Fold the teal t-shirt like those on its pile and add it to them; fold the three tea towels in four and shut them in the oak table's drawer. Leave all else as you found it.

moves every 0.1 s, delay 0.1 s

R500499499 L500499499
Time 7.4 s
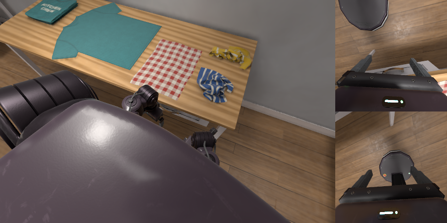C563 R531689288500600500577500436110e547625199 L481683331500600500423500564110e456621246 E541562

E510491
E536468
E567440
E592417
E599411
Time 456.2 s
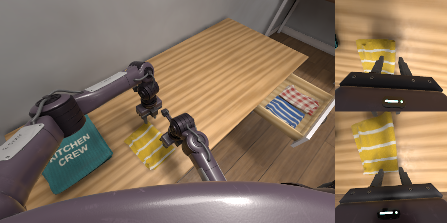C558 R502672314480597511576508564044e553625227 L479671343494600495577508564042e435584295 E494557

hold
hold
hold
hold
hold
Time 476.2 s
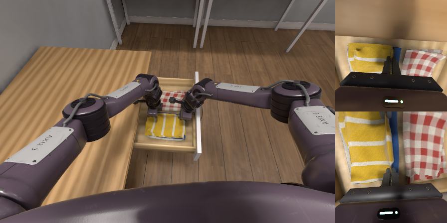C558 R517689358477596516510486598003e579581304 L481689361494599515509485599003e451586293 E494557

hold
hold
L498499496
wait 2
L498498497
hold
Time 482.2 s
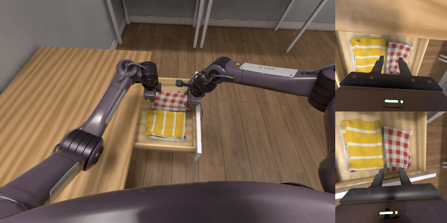C558 R523660367476592532506468595042e595567302 L481657368498596526505474596041e444606278 E494557

L499499498e507510489
R499499499 Le507509490
Le506507491
Le506505492
Le505505493
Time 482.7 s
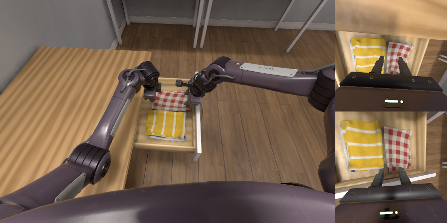C558 R523660367476592532506468595042e595567302 L481657368498597526505474596041e447611273 E494557

Le505504495
R501498499501500500506 L499496498501500500507
R510491498505497502500 L499482494502498500500
R520484496510494503500e528491482 L498469490503496499500
R525486495512492504500 L498467488504497499500
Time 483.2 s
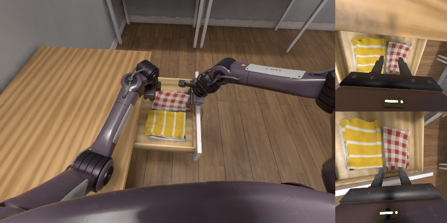C558 R528657366473588538502461592042e602564298 L481649366498596529502471596041e450614267 E494557

R525493496513492504500 L497473488505498500500
R526498496513492504500 L492478490505497500500
R526498497513491504500 L489481491504497499500
R526498497513491504500 L486483491504498499500
R526497497514492504500 L485484490504498500500
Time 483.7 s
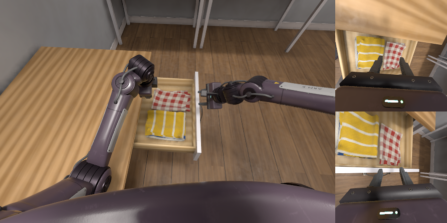C558 R542655365459575552492440579048e617564282 L476637361498593537498463593048e447618262 E494557

R525498496514492504500 L483484490504498500500e490506490
R523499496513491504500 L482485490504498500500
R520499497513491505500 L482486490504498500500
R517499498513492505500 L481485491505498500500
R512499498513492504500 L481485491504498500500
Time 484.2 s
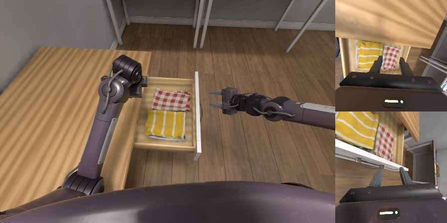C558 R555654364444556561487421560048e623565273 L467629356496589545494455589048e442621255 E494557

R508499498514492504500 L482484490504498500500
R505500497514492504500 L482484489504499500500
R504502497513492504500 L481484489503500500500
R503504497513492504500e490516511 L481483489503500500500
R502506498513492504500e487520513 L481484489503500500500
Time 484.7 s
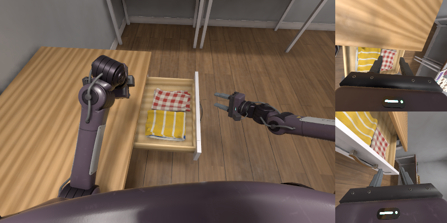C558 R558655364431537563485409538048e622569273 L458621351496586550493450586048e441623251 E494557

R501507498513492504500e485527510 L479484489503500500500
R500508498513492504500 L479484489503500500500
R500509497512493504500 L481485490503500501500
R500508497510494503500 L483488491502500501500
R499505498507496502500 L487491493
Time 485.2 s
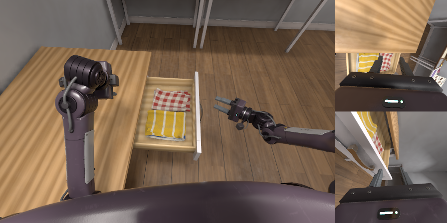C558 R559661363419516557489401511048e611586277 L447612345495583555493445583048e445624246 E494557

R499502499505498501500 L492494495501500500500
L496497497
hold
R499499499500500500500
hold
hold
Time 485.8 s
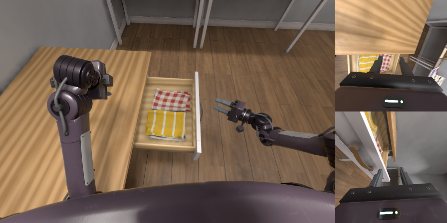C558 R559662363418512556490401507048e609590277 L445611344495583556493444583048e446624245 E494557

hold
hold
hold
R498498499 L498500500
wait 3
R499501499 L499501498
R499506499e498509501 L499506498e500507501
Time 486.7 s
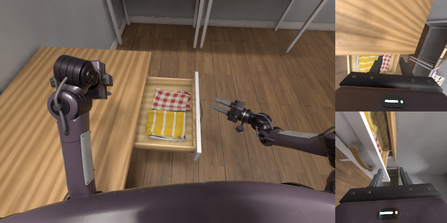C558 R559662363418512556490401507048e609590277 L445611344495583556493444583048e446624245 E494557

R499513498e499516501 L499514499e501515502
R500520499e497523501 L499521499e500520501
R500524500e494528500 L500525499e498521498
R499523499e495527500 L500524499e498521498
R499519498e498522501 L499520499e499520501
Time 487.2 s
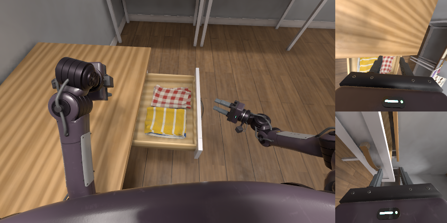C558 R559663363418512556490401507048e607592277 L445613344495583556493444583048e446625244 E494557

R499517498e499520501 L499518498e500520502
R499518499e499521501 L499518499e500520502
R499518500e499522500 L499519499e500520502
R499518500e499521500 L499519499e500520502
R500518499e499521501 L499519499e500520501
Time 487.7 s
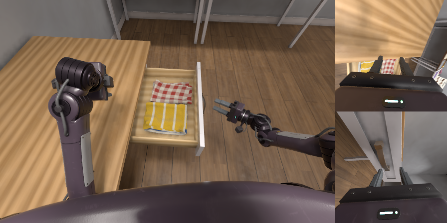C558 R559663363418512556490401507048e608591277 L445612344495583556493444583048e446623244 E494557

R499515498e501517501 L499515499e501519504
R499508499e503511501 L499509499e502514505
Le501506504
hold
hold
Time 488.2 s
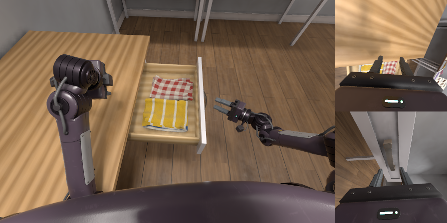C558 R559661363418512556490401507048e609590277 L445610344495583556493444583048e446624246 E494557

hold
hold
R497500500 L498498504501500500500
R494500500500499500497 L495494510503499500500
R489500501 L492489519505499500500
R485501503 L489485528506500500500
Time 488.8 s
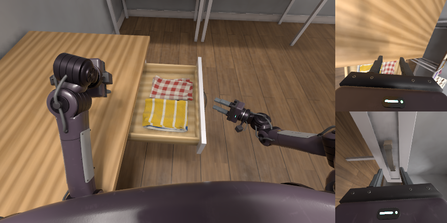C558 R557662363418512555490401507048e608591278 L443609348494581558493441581048e445623249 E494557

R484502504500500500497 L489481535507500500500
R485501505500500500494 L489480538508500500500
R486501506 L489478538508500501500
R488501506 L490477537508500501500
R490500506 L492478535508499500500
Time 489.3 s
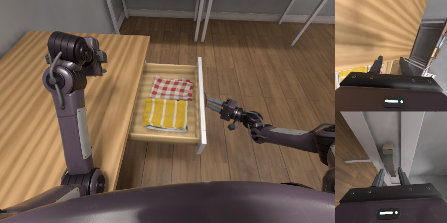C558 R549663366417512555490401507039e605592280 L438598368494573568494431572048e442617264 E494557

R491499505 L493481531507499500500
R494499503 L495486522505500500500
R496499502500500500497 L497490513503500500500
L498495505502500500500
R499499499
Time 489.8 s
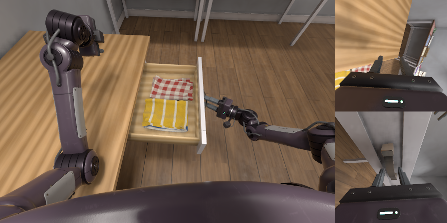C558 R546663369417512555490401507039e603593282 L435590381493566575493425566048e439612271 E494557

hold
hold
hold
hold
R499499499500500500465
hold
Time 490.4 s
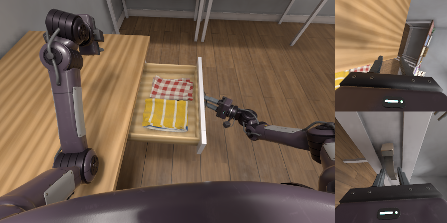C558 R546664369417512555490401507028e603593282 L435591381493566575493425566048e439612271 E494557

hold
hold
hold
hold
R500499499498500500500
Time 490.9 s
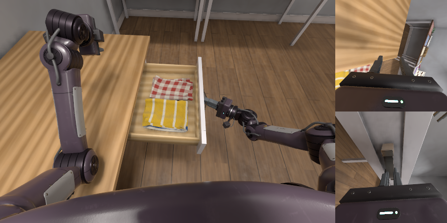C558 R546663369417511555490401505010e602594282 L435591381493566575493425566048e439612271 E494557

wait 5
R501499499
hold
hold
R500499499
R498499499
R496499499498500500500
R493499499
R488499500499500500500
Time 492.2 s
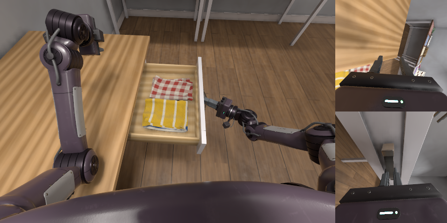C558 R546663369417511555490401504010e602594282 L435590381493566575493425566048e439612271 E494557

R484499500
R482499500
R480499500498500501500
R477499500499500500500
R475499500499500500500
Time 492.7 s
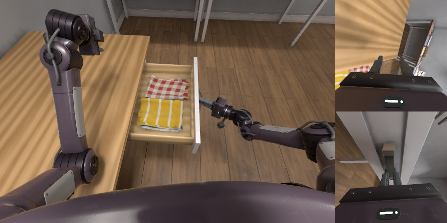C558 R538663369417510555489401502010e600594284 L435591381493566575493425566048e439612271 E494557

R474499500
R473499500499499500500
R473499500
R474499500
R474499500
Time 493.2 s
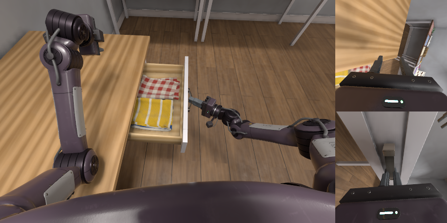C558 R525663370417510556489401501010e596595286 L435591381493566575493425566048e439612271 E494557

R474499500
R474499500
R474499500
R474499500499499500500
R475499500
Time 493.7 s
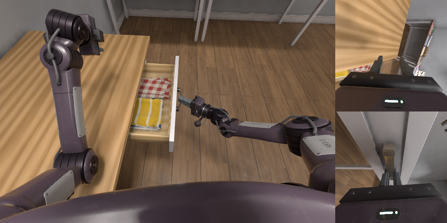C558 R512663371417510556489401501010e591597289 L435591381493566575493425566048e439612271 E494557

R475499500
R475499500
R475499500
R475499500
R475499500
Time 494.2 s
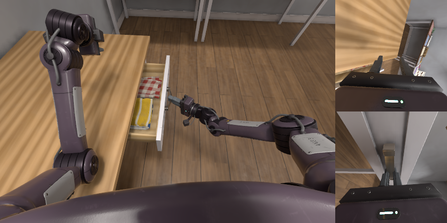C558 R500663372417510556489401501010e585599291 L435591381493566575493425566048e439612271 E494557

R475499500
R475499500
R475499499
R475499499
R475499499
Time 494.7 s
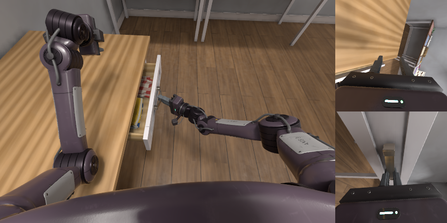C558 R487663372417510556489401501010e577601292 L435591381493566575493425566048e439612271 E494557

R476499499
R478499499
R480499499
R483499499
R487499498
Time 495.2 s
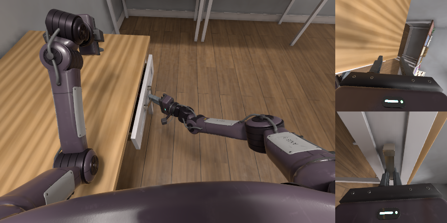C558 R474663373417510555489401501010e567603293 L435591381493566575493425566048e439612271 E494557

R490499498
R492499498
R493499498
R495499498
hold
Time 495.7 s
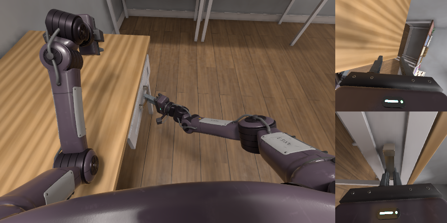C558 R470663373417510555489401501010e564604293 L435591381493566575493425566048e439612271 E494557

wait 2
R499499497
R497499497
R496499498
R495499498
R496499498
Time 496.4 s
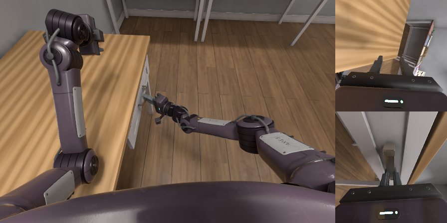C558 R469663373417510555489401501010e563604293 L435591381493566575493425566048e439612271 E494557

R496499497
R495499497
R495499498
R495499498
R496499497
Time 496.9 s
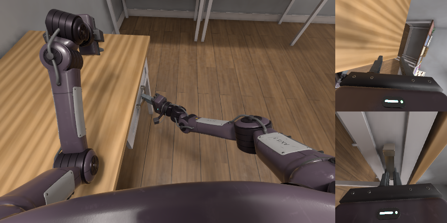C558 R467663373417510555489401501010e561604293 L435591381493566575493425566048e439612271 E494557

R496499497
R496499497
R496499497
R496499497
R496499497
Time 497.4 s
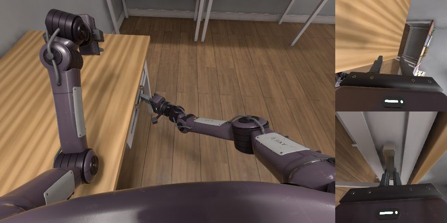C558 R465663374417510555489401501010e559604293 L435591381493566575493425566048e439612271 E494557

R497499497
R498499497
R499499497
R499499497
R499499497
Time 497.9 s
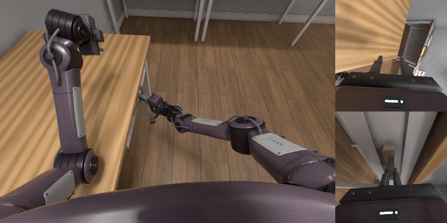C558 R463663374417510555489401501010e558605292 L435591381493566575493425566048e439612270 E494557

R499499497
R498499497
R497499497
R496499497
R495499497
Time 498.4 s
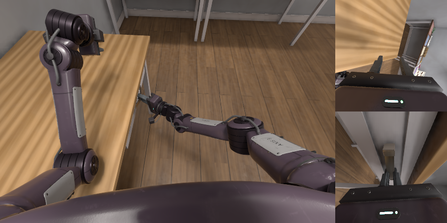C558 R461663374417510555489401501010e556605292 L435591381493566575493425566048e439612271 E494557

R493499498
hold
R500499498500500500500
hold
hold
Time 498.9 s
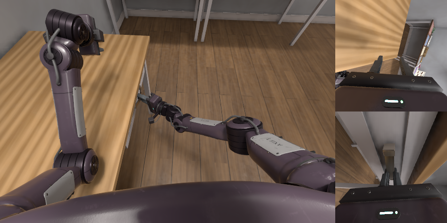C558 R462663374417510555489401501010e557605292 L435591381493566575493425566048e439612271 E494557

hold
hold
hold
R500499499
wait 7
R500499499500500500510
R501499499500500500507
hold
hold
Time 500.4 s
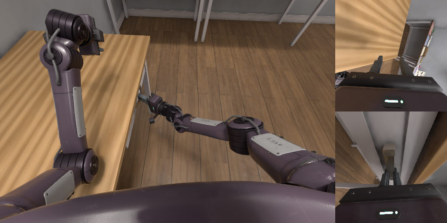C558 R462663374417510555489401501010e557605292 L435591381493566575493425566048e439612271 E494557

hold
hold
R501498499500500500517
hold
hold
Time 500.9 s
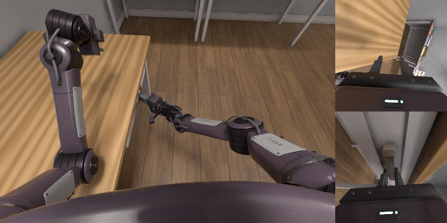C558 R462663374417510555489401501017e557605293 L435591381493566575493425566048e439612271 E494557

hold
hold
hold
R501499499500500500516
hold
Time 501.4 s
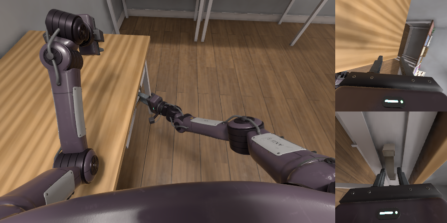C558 R462663374417510555489401501048e557605293 L435591381493566575493425566048e439612271 E494557

hold
hold
hold
R504498495
R509498490500500500509
R518497485
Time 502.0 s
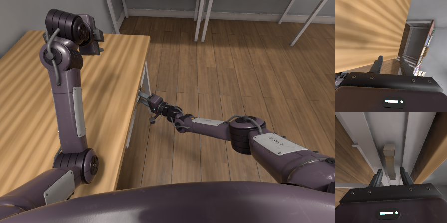C558 R464663372417510555489401501050e561604293 L435591381493566575493425566048e439612271 E494557

R527495481500500500516
R533493479
R534492478500499501510
R535491478
R535489479500500500506
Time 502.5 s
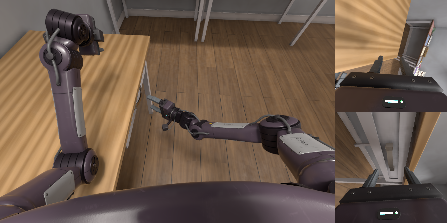C558 R479660362417510555489401502072e579601292 L435591381493566575493425566048e439612271 E494557

R533488482
R529488485e526486495
R521490489
R512494493
R505497496
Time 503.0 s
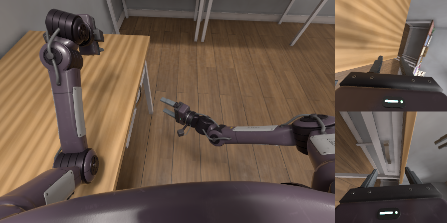C558 R495655354417511556489401502078e597593288 L435591381493566575493425566048e439612271 E494557

hold
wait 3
R500500499
hold
R499500500
hold
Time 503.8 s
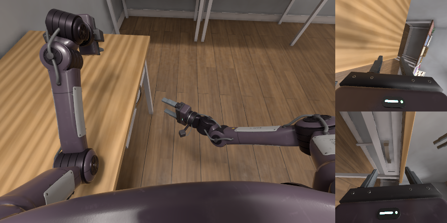C558 R495655354417510555489401502078e597593288 L435591381493566575493425566048e439612271 E494557

hold
hold
R500498499 L500498499
R500494499e498495501 L500494499e499494501
R500488499e498490501 L500489499e499488501
R500483499e498485501 L500484498e499483500
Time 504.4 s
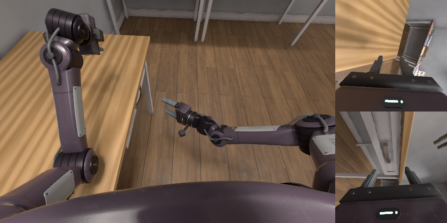C558 R495655354417510555489401502078e597594287 L435590381493566575493425566048e439613271 E494557

R500480498e498481501 L499479498e500480501
R500475499e500478501 L499475499e500477503
R500474499e501478501 L500474499e500477504
R500477500e499480501 L500478499e500478503
R499480499e498482501 L500480499e499479501
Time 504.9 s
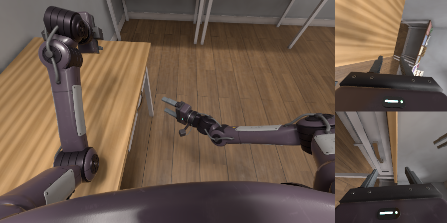C558 R495653354417511555489401502078e598592288 L435589381493566575493425566048e439611272 E494557

R499479499e498481500 L499479499e499479501
R500478499e498481501 L499479498e499479501
R500478499e499480501 L500479498e499479502
R500480499e498482501 L500480498e499480501
R500480499e498482501 L499479499e500479501
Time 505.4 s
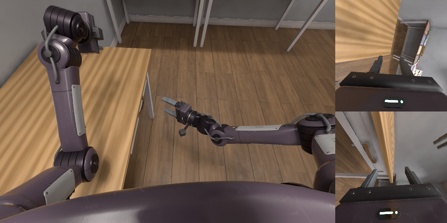C558 R495653354417510555489401502078e598592288 L435589381493566575493425565048e439611272 E494557

R499480499e497482501 L499480499e499479501
R499480499e497482501 L500481499e499479501
R500480499e498482501 L500481499e499479501
R500478499e499481501 L500479498e500479502
R500479499e498482501 L499479498e499480501
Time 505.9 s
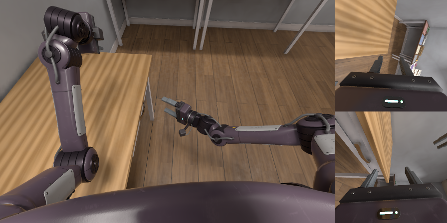C558 R495653354417510555489401502078e598592287 L435589381493566575493425566048e439611272 E494557

R500480499e497482501 L499480499e499479501
R500480498e498481501 L500480499e499479501
R499480498e498482501 L500480499e499479501
R499482499e496483501 L500482498e499480500
R500486499e494485501 L499486498e498482498
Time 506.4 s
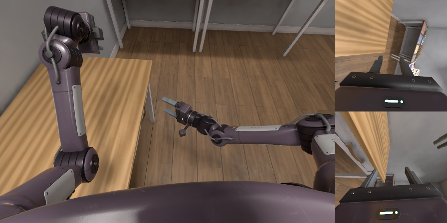C558 R495654354417510555489401502078e598592287 L435589381493566575493425566048e439612271 E494557

R500491499e496491500 L499491499e498488499
hold
hold
hold
hold
